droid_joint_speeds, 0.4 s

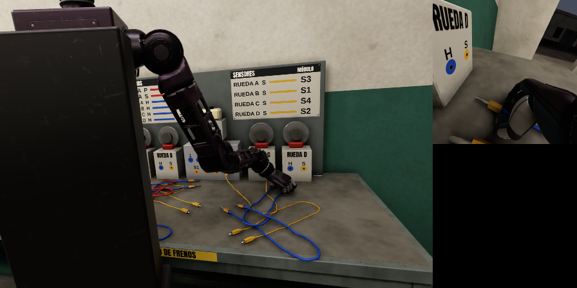R joints 8 19 33 62 -33 -63 116, 334 -566 2, 33 -28 -90, -64 -76 0, 14, tips 15 21 91, 14 58 91, 5 36 62, -8 34 56, -18 33 50. Torso joints 883. Base. Camera -543 -204 423, 97 -11 -22, -13 -99 -7

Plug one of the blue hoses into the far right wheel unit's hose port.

[0.02, 0.00, 0.00, -0.05, -0.01, 0.02, 0.03, 0.82, 0.000, 0.000, 0.000, 0.000, 0.000, 0.000, 0.000, 0.000, 0.000, 0.000, 0.000, 0.000, 0.000, 0.000, 0.000, 0.000, 0.000, 0.000, 0.000]
